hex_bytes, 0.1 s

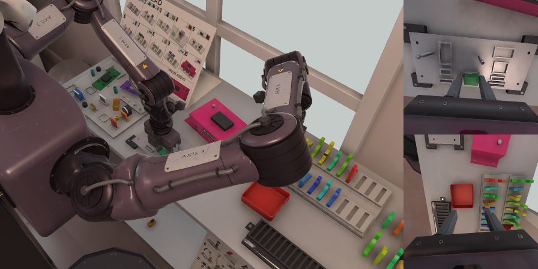R 205 835 628, 0 100 0, 59 0 81, 60. L -120 1004 749, -1 100 0, 73 1 -68, 36. Base. Camera 1038, 0 77 63, 100 0 0

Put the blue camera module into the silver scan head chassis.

80080080080080080073A7FD7FA76C800800800ACC800800800
